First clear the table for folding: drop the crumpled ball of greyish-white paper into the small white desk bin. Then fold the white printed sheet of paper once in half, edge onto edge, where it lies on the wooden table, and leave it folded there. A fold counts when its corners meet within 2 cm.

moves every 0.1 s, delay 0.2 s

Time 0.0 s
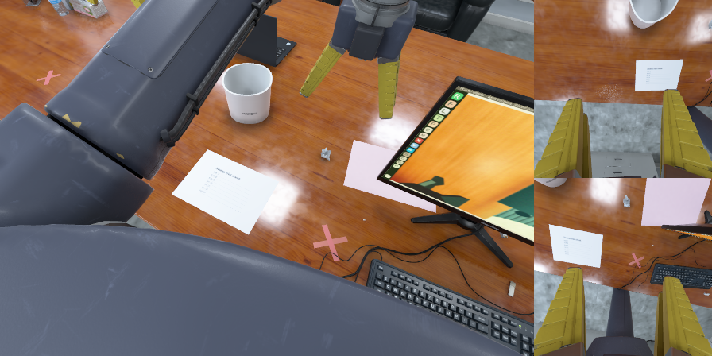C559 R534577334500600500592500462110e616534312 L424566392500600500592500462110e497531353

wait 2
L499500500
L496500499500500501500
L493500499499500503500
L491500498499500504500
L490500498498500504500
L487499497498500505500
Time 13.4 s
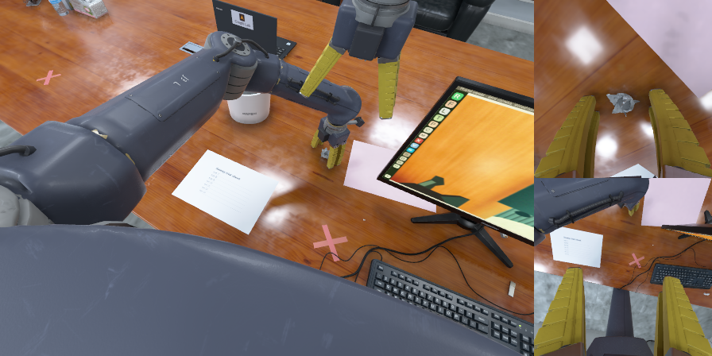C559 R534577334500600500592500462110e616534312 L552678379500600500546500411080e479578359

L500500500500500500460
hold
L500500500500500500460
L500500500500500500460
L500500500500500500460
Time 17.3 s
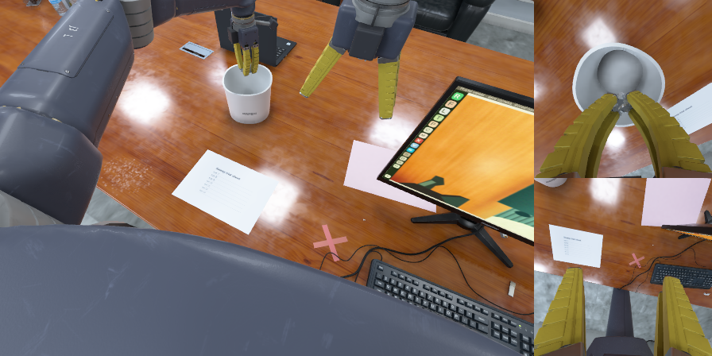C559 R534577334500600500592500462110e616534312 L480636437500600499546499411014e435558367

hold
L501500500
hold
hold
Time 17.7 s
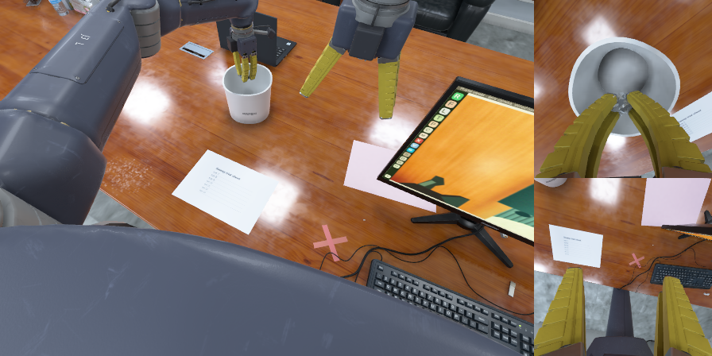C559 R534577334500600500592500462110e616534312 L480641438500600500546500411014e436560367

hold
L500500500500500500540
L500500500500500500540
L500500500500500500540
L500500500500500500540
L500500500500500500538
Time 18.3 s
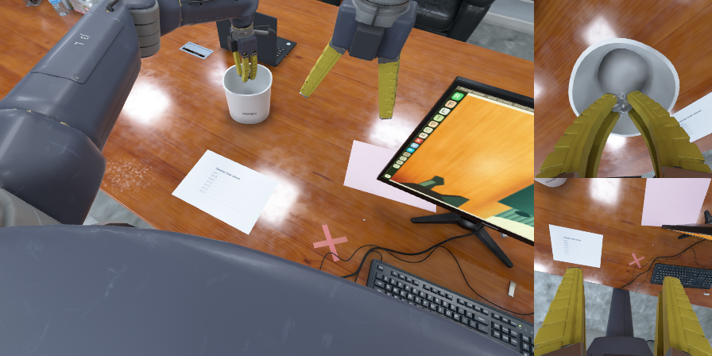C559 R534577334500600500592500462110e616534312 L480641438500600500546500411017e436560367

hold
hold
hold
hold
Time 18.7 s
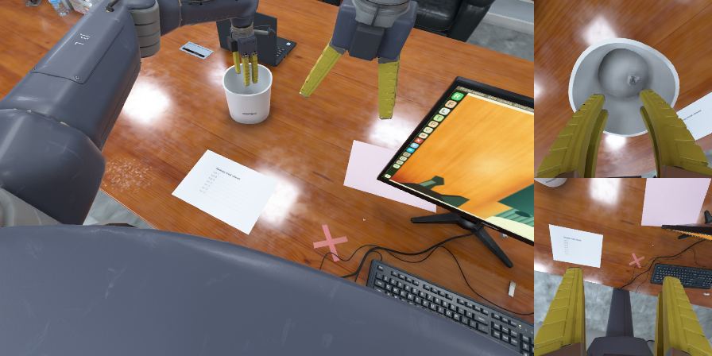C559 R534577334500600500592500462110e616534312 L480641438500600500546500411057e436560367

hold
hold
hold
hold
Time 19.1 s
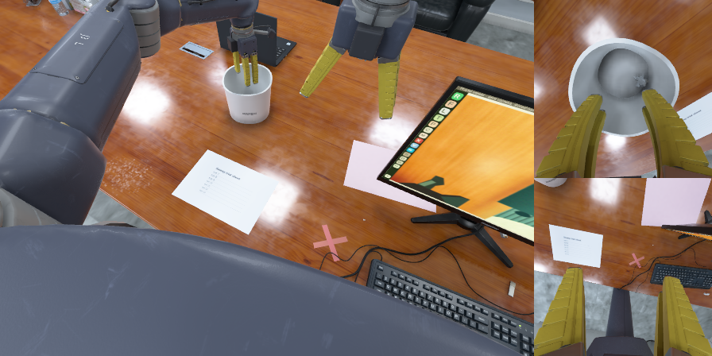C559 R534577334500600500592500462110e616534312 L480641438500600500546500411061e436560367

L500498500
L500490500
L500481499
L499471492500499500500
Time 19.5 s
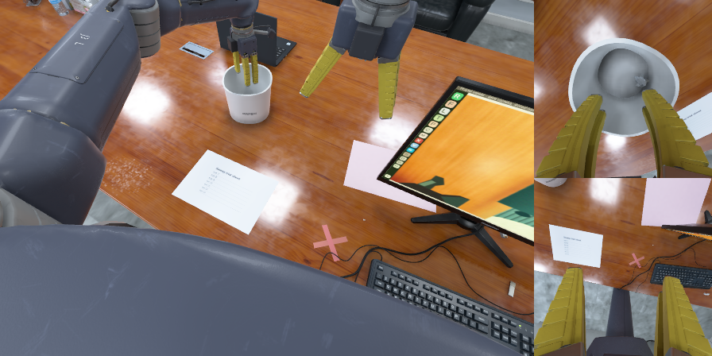C559 R534577334500600500592500462110e616534312 L480640438500600500546500411061e435559367

L497468482500498500506
L493475466500495500500e459471494
L490487450499492500511e452474490
L489496440499490500500e450479487
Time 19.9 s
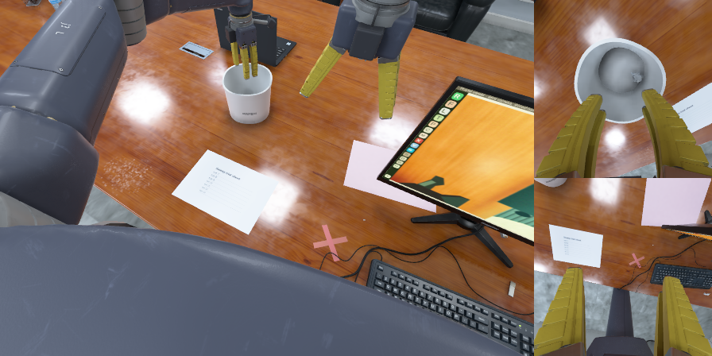C559 R534577334500600500592500462110e616534312 L479628431500600501549501413064e425550366

L489499437499490499505e454484486
L489500437499490499500
L488501437498491500505
L488501437498491500500
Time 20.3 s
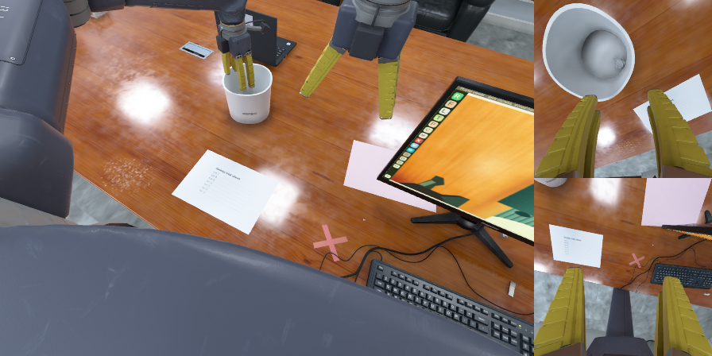C559 R534577334500600500592500462110e616534312 L475627409500600502559501419078e406542360

L489501437498490500505
L489501437498490500500
L489501437498490500506
L488506437499490500500
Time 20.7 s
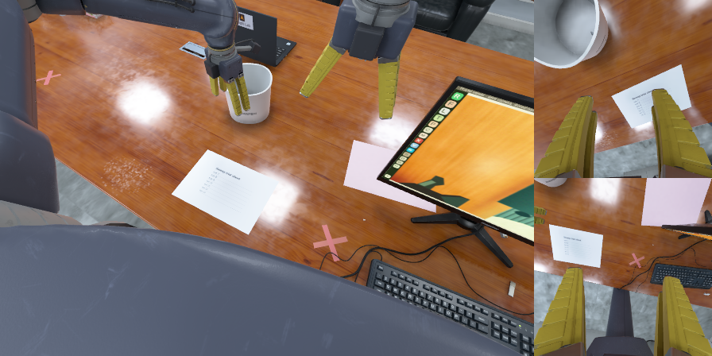C559 R534577334500600500592500462110e616534312 L471627384500600501570501428090e393539354

L489511439499489500507
L490522443498488500500
L492531451498488500505
L494540465499489500500
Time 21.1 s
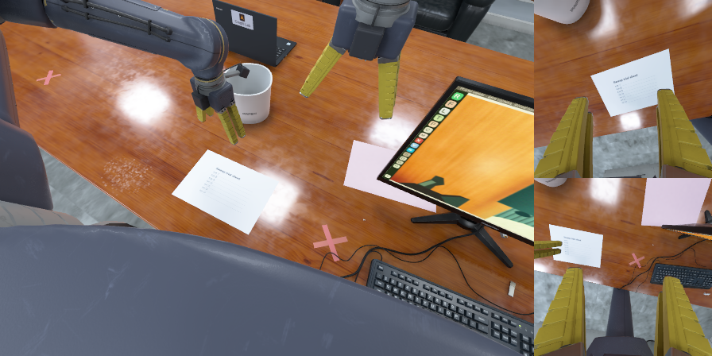C559 R534577334500600500592500462110e616534312 L467630359500600501579501439103e386540350

L496543478499491500500
L498537489499493500500
L499525496500496500500
L500513500
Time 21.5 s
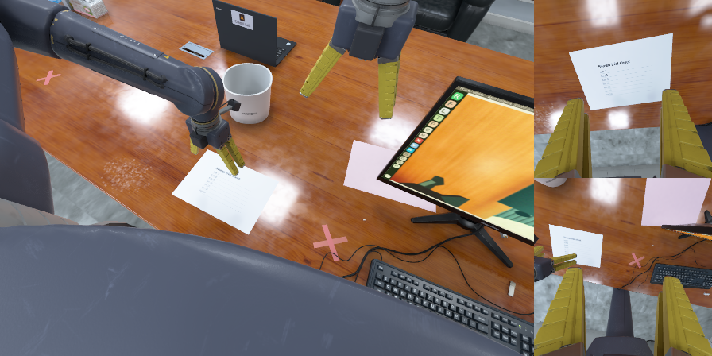C559 R534577334500600500592500462110e616534312 L464646346500600500588500452108e387550351

hold
hold
hold
hold
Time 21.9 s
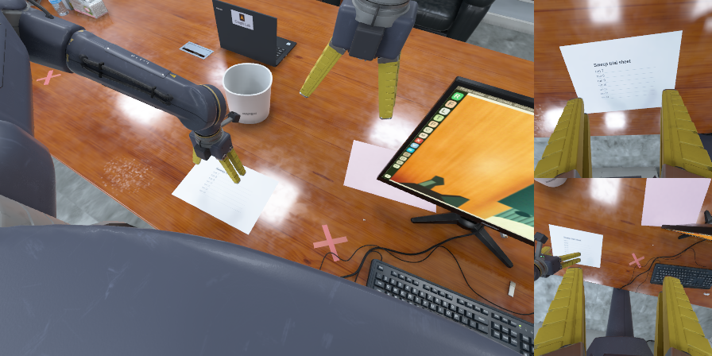C559 R534577334500600500592500462110e616534312 L464651346500600500589500454108e388553352

R497503502501498500500
R493509505503495499500
R488515509506491498500e490496505
R483520512508488498500e486492507
R478524513510484497500e483491508
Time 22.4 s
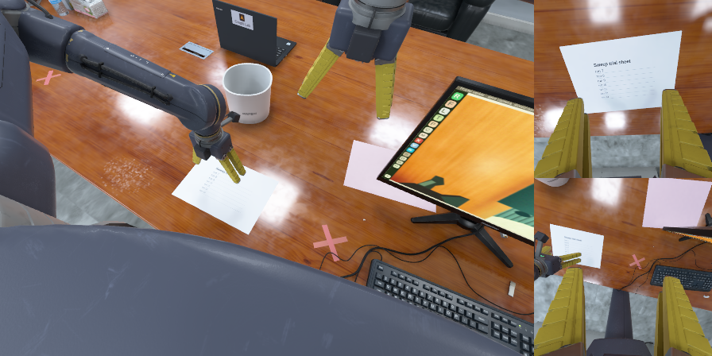C559 R532579335501600503594500466110e614534313 L464651346500600500589500454108e388553352

R474529514511480497500e479492510
R470533513512477497500e476491510
R468536510512474497500e474490510
R467538506512471497500e473490510
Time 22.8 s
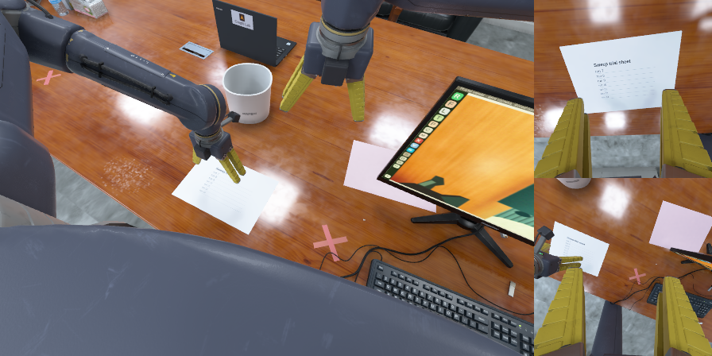C559 R523590341503599517599499490110e605530317 L464651346500600500589500454108e388553352

R468540501511469497500e472490509
R470541496509468497500e471490508
R472541491507467497500e472490507
R476539486505468498500e473490506
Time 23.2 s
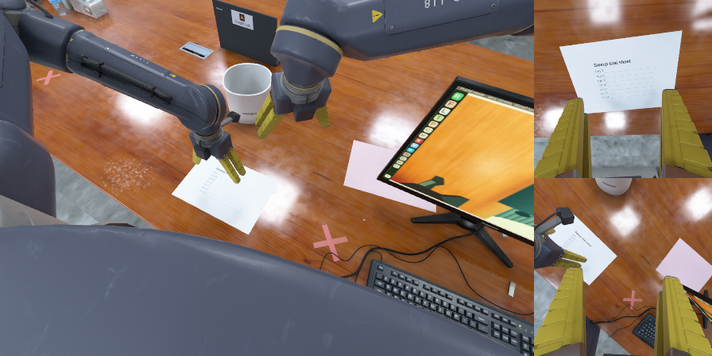C559 R510606343498595532595492529110e593526321 L464651346500600500589500454108e388553352

R481537482503470498500e475491505
R487534479501472498500e477492504
R492530479500475498500e479493503
R496525480499479498500e482494502
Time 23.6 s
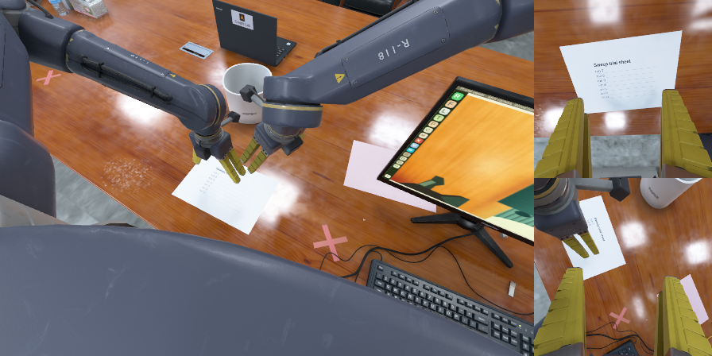C559 R501622337487593535573486566110e582522324 L464651346500600500589500454108e388553352

R498520483499483498500e486495501
R499514486499488499500e489497501
R500509491499493499500e494498500
Re497499500
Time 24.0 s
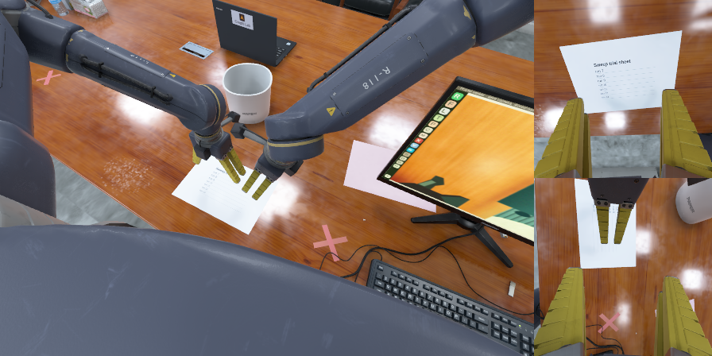C559 R499631329480594529551484584110e575520324 L464651346500600500589500454108e388553352

R500501500499499500500
hold
hold
L500511499
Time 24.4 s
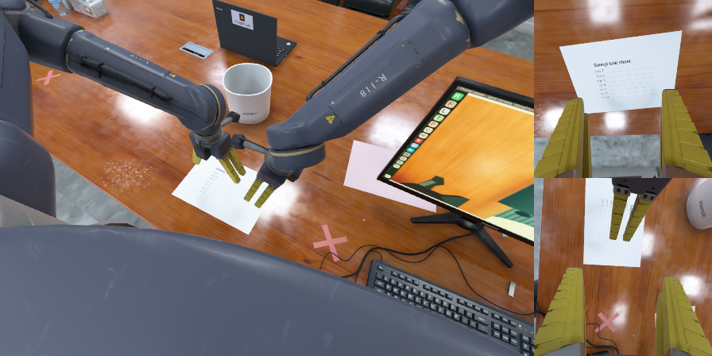C559 R499633328479594527547485587110e575520324 L464651346500600500589500454108e388553352

L500523499500499500500
L500535499
L500539500e508524503
L500539499e508524502
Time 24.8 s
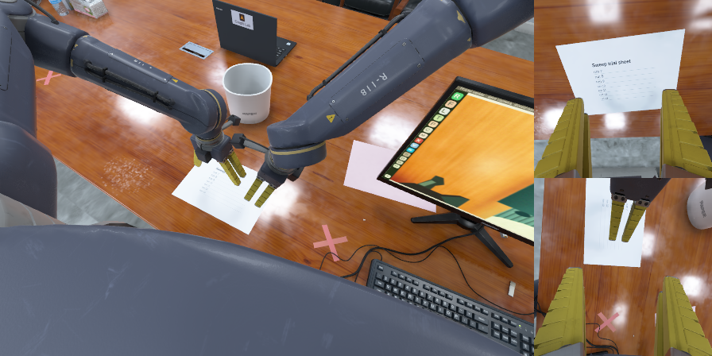C559 R499633328479594527548485587110e575520324 L464657345499600500589500454108e389558352

L500535500e507522501
L500527499e504518500
L500519499e503513499
L500515500e502510499
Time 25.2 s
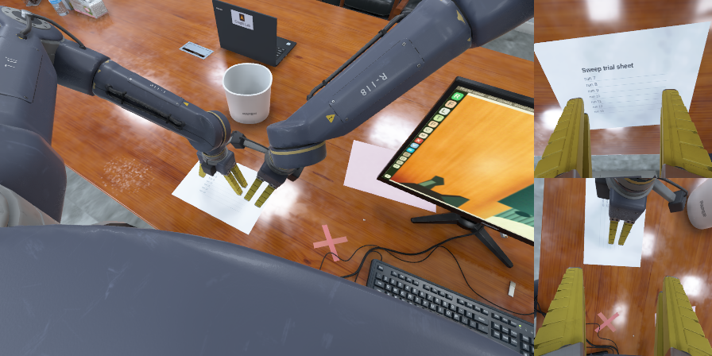C559 R499633328480594527548485587110e575520324 L464673345499600500589501454108e393567353

L500514500
L500514500
L500513500
L500508500
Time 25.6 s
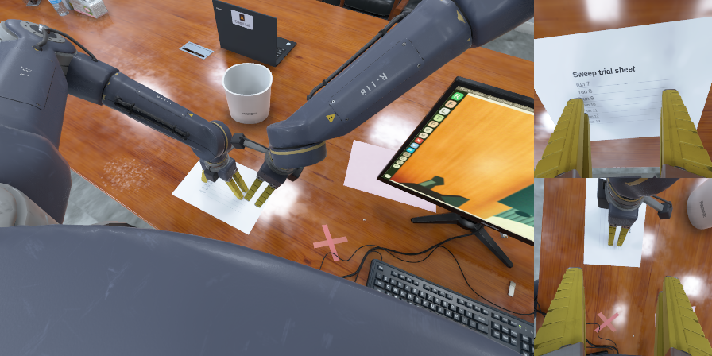C559 R499633328479594527548485587110e575520324 L464679345500600500589500454108e394571353

hold
L500502500
hold
hold
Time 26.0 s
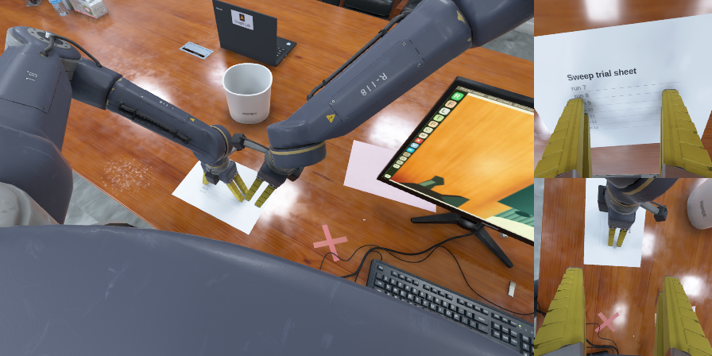C559 R499633328479594527548485587110e575520324 L465681345500600500589500454108e394572353

L500504500
L500506500
hold
R500500500
hold
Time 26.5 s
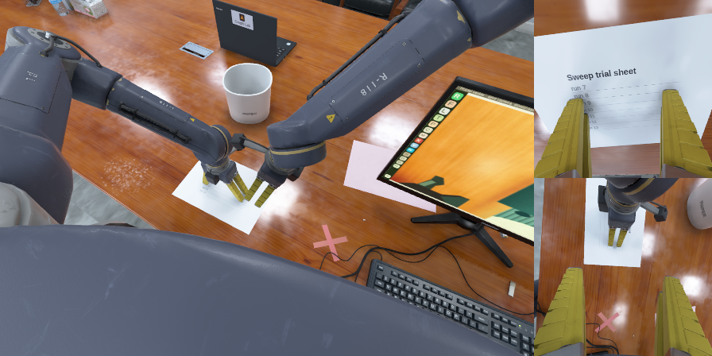C559 R499633328479594527548485587110e575520324 L465681345500600500589500454108e394572353

hold
L499504500500500500490
L499501500500500500490
L500500500500500500490
L500499500
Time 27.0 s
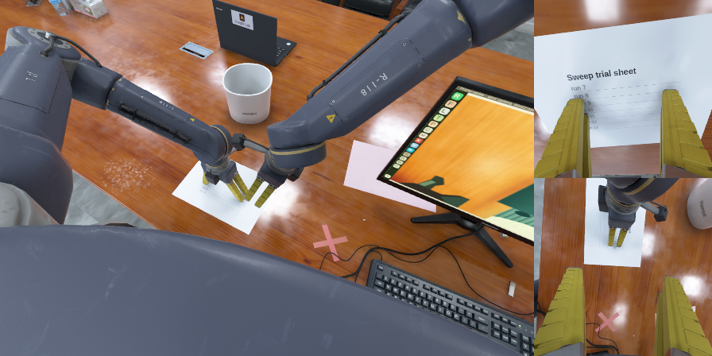C559 R499633328479594527548485587110e575520324 L465681345500600500589500454108e394572353

L500498500
L500498500500500500490
L500499500500500500490
L500499500500500500490
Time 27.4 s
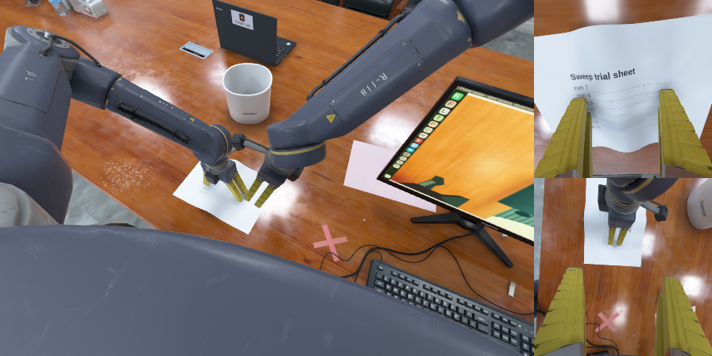C559 R499633328479594527548485587110e575520324 L465680345500600500589500454097e394572353

L500500500500499500490
L500501500500499500490
L499501500500500500490
L499502500500500500490
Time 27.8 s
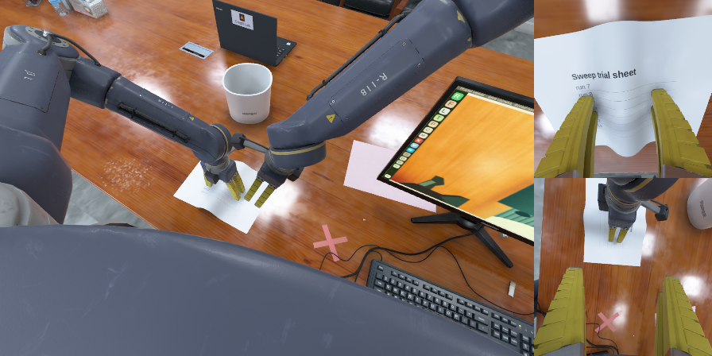C559 R499633328479594527548485587110e575520324 L465680345500600500589500455078e394572353

L499502500500500500490
L500502500500500500490
L500502500500500500490
L500502499500500500490
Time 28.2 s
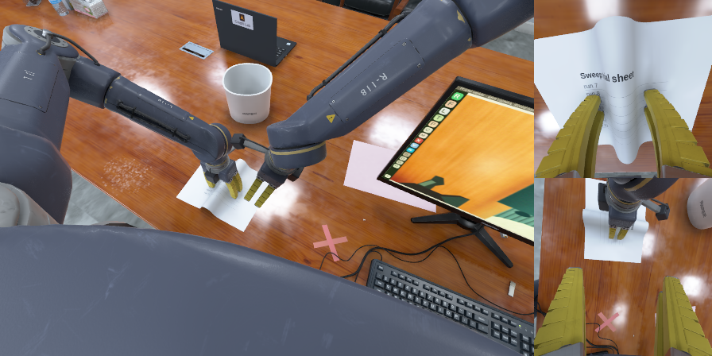C559 R499633328479594527548485587110e575520324 L465679345500600500589500455062e394572353

L499502499500500500490
hold
hold
L500502500500500500490
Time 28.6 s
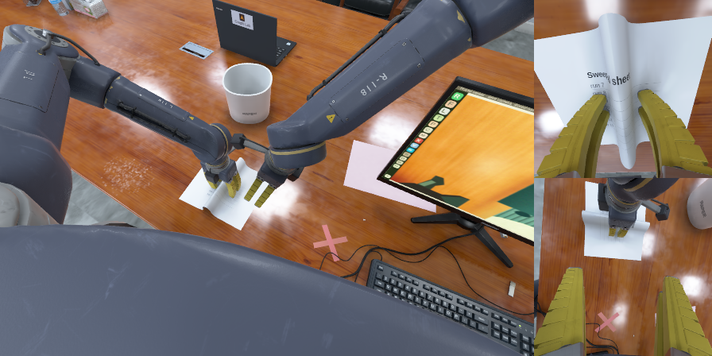C559 R499633328479594527548485587110e575520324 L465679345500600500589500455046e394572353

hold
L500500500500500500490
L499499500500500500490
L500497500500500500490
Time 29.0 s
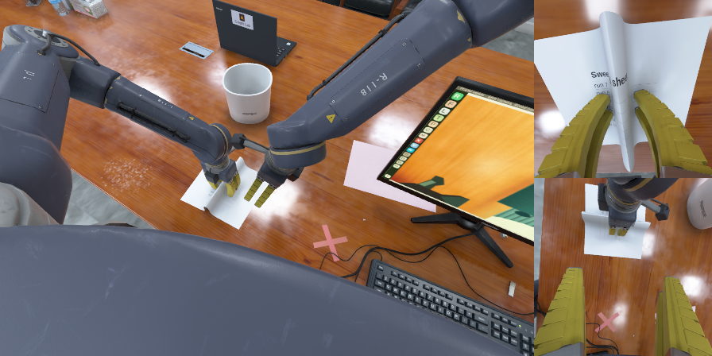C559 R499633328479594527548485587110e575520324 L465680345500600500589500455035e394572353

L500496500500500500490
L500496500500500500490
L500497500500500500490
L500497500500500500493
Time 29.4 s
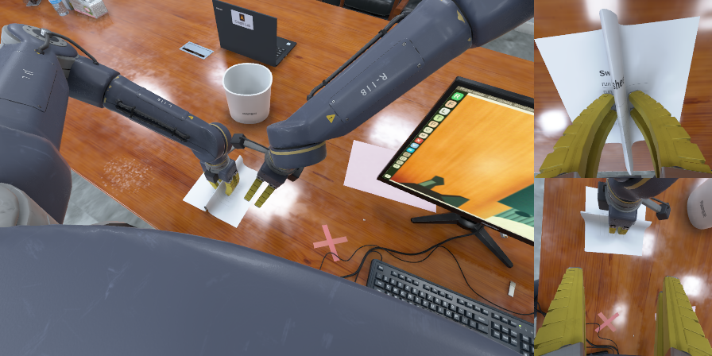C559 R499633328479594527548485587110e575520324 L465678345500600500589500455014e393571353

L500497500500500500494
L500497500
hold
hold
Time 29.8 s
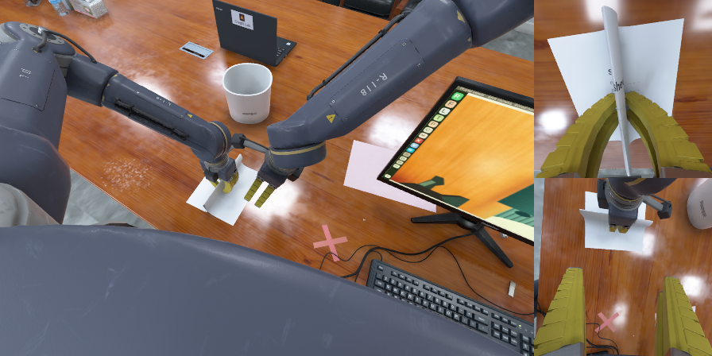C559 R499633328479594527548485587110e575520324 L465677345500600500589500455002e393570353

hold
R500500500500500500460 L500491500
R500500500500500500460 L500480500
R500500500500500500460 L500469500
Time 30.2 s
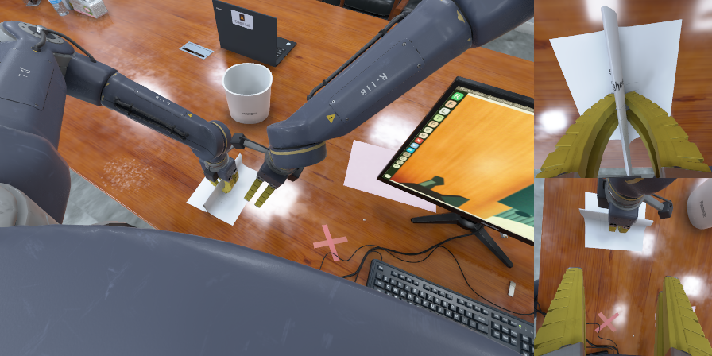C559 R499633328479594527548485587110e575520324 L465676345500600500589500455002e393569353

L500463499
L501459499e496470501
R500500500500500500460 L503461499499500500500e496472500
R500500500500500500460 L506471497496500495500e488483494
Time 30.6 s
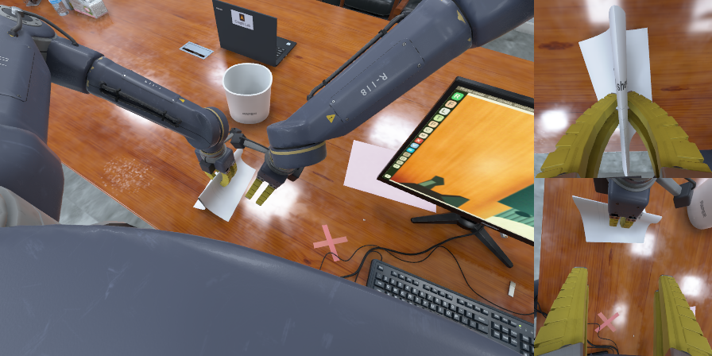C559 R499633328479594527548485587082e575520324 L465659345501600501589500455002e390560352

R500500500500500500460 L508483496493500488500e477495486
R500500500500500500460 L510492494491500484500
R500500500500500500460 L512496494490500482500
R500500500500500500465 L512499494490500481500
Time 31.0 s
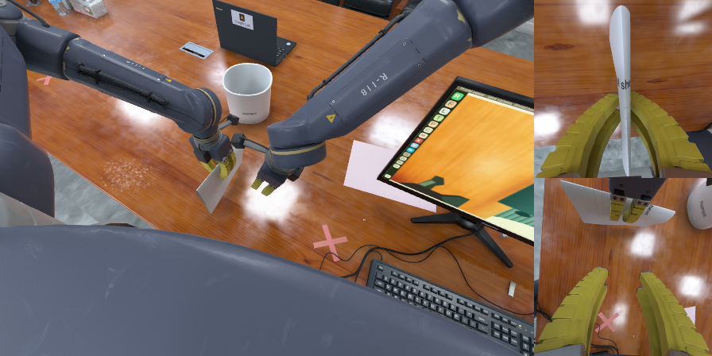C559 R500633328479594527548485587035e575520324 L468653343514599493588484455002e382556348

L510501495490500480500
L509504495490500481500
L508508496491500483500
L504518499493500486500
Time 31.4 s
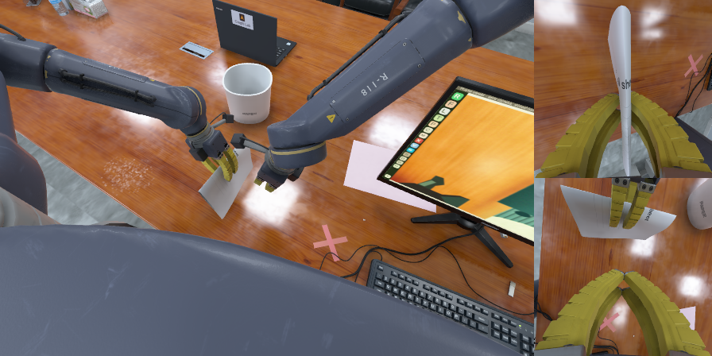C559 R499633328479594527548485587000e575520324 L472653341539590480580456459002e373561341

R499501500500500500540 L500527501496500490500
R495508503500500500540 L495530503497499493500
R488516506500500500540 L491528504498499495500
R479527511500500500540 L487525506
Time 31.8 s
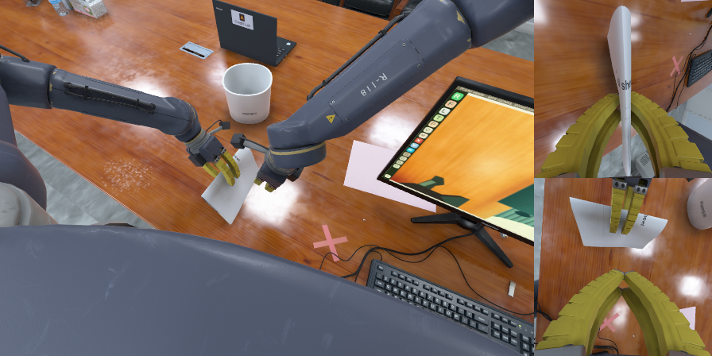C559 R499634328479594527548485587000e574521325 L473662341552581473572442463002e371568338

R472535514501500500509e480544511 L484521508500500499500
R469541516e481554511 L482519509
R469542516500500500464e484559508 L481518510500500500500
R472539514e483551504 L483516509
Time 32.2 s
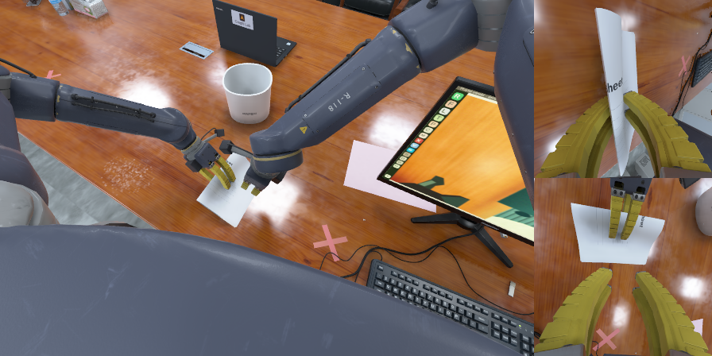C559 R488647333479594527547485587041e566537329 L467671344554580472571440464002e370573335

R476535512e483542502 L486513508
R480532510e488542500 L492508504
R483531509e492541498
R487529507e491535497
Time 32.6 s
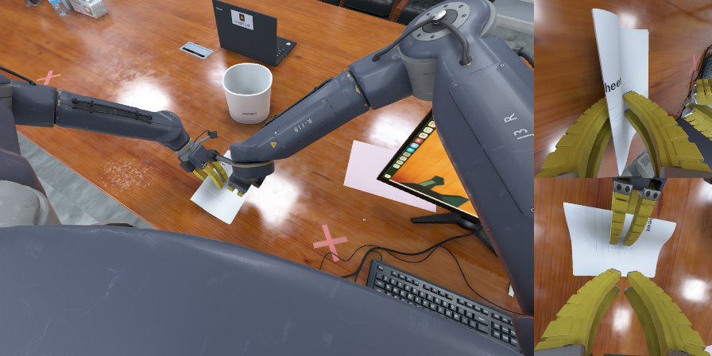C559 R478662339480594527547485587000e560556330 L461676347554579472571439464002e369575333

R489526506e490526497 L500500500
R494522504
R497518502
R499515500
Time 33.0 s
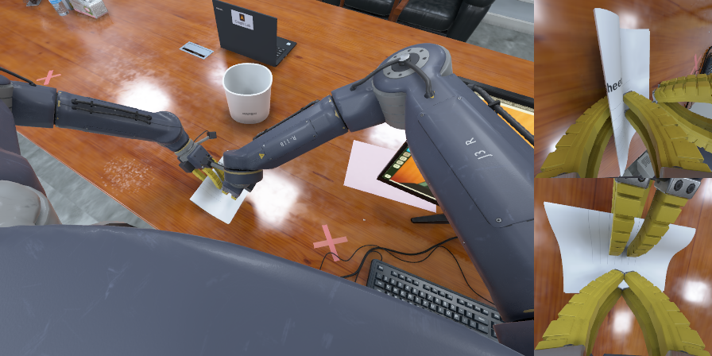C559 R474673341480594527547485587000e556567328 L461676347554580472571440464002e369575333

R499514499
R501509500
hold
hold
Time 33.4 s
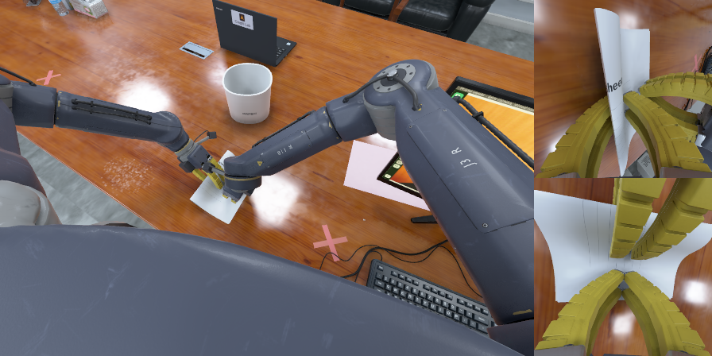C559 R473679341479594527547485587000e555572328 L461676347554580472571440464002e369575333

R500501500
L499498500500500500523
L497495501
L494493504500500501532
L488493507501500503500
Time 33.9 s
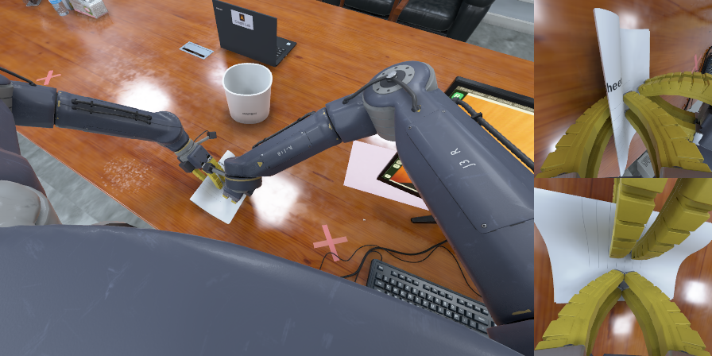C559 R473679341479594527547485587000e555572328 L461676347554580472571440464002e368575333

L482493510503500505534
L475493512504500507500
L473491514504500508516
L471491514504500509500e491483494
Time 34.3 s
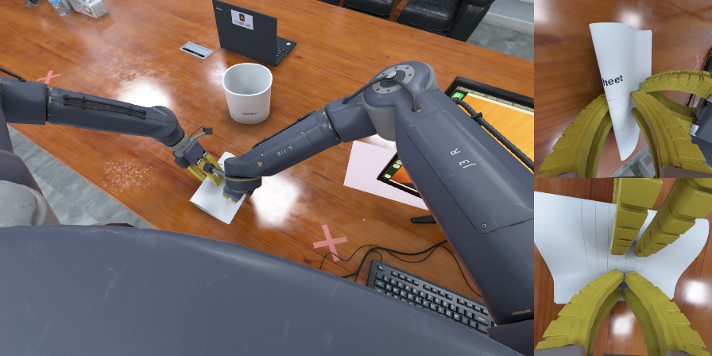C559 R473679341479594527547485587000e555572328 L455673350550583475574444462039e365571331

L473488508505500510480
L477482496506500513500
L483482482507500514463
L492489471507501514500
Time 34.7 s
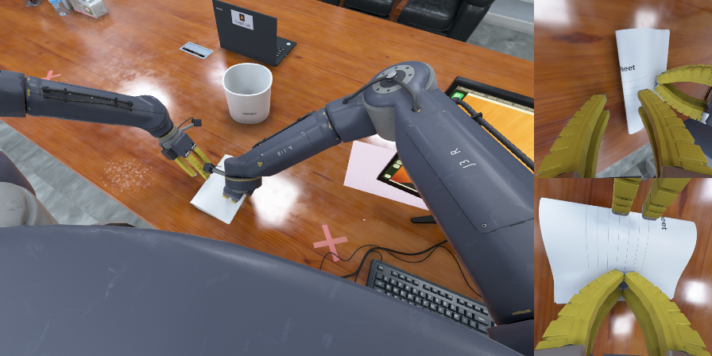C559 R473679341479594527547485587000e555572328 L443669354539590481580457459049e361564327

L499500465507501514460
L504510463506500512469
L505518468505500509500
L503523479502500505500
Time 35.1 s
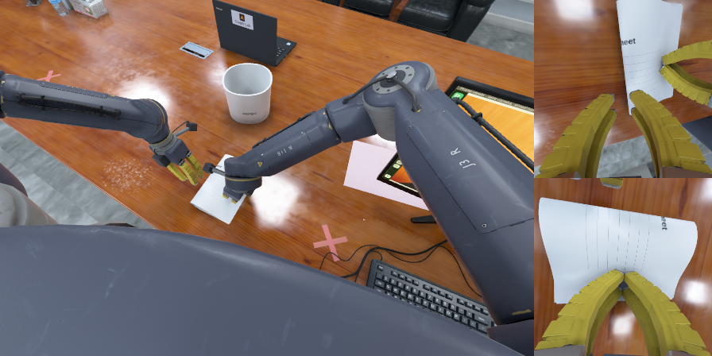C559 R473679341479594527547485587000e555572328 L441665342520597490587478455011e360563326

L502524491501500502500
L501523497
L501521499
L500518500
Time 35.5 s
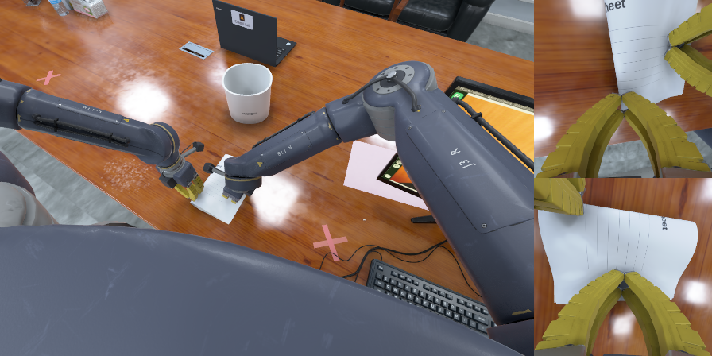C559 R473679341479594527547485587000e555572328 L442675335514599493588485455000e363569329

L500513500e506504505
hold
L500498500
L501488502
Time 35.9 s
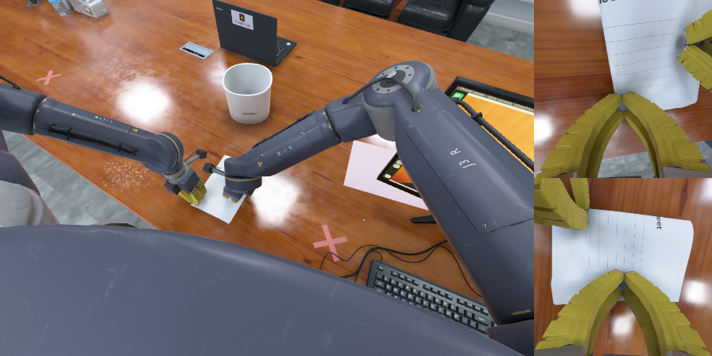C559 R473679341479594527547485587000e555572328 L442680335514599494588485455000e365570331

L506481511
L513482525
L516493531
L513508524
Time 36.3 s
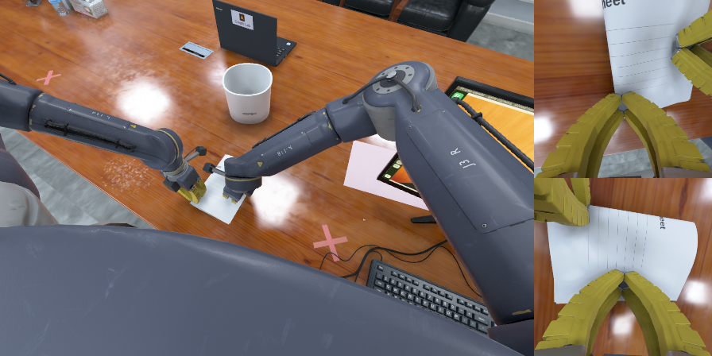C559 R473679341479594527547485587000e555572328 L444675338514599494588485455000e366568333

L507517513
L502518505
L500513502
hold
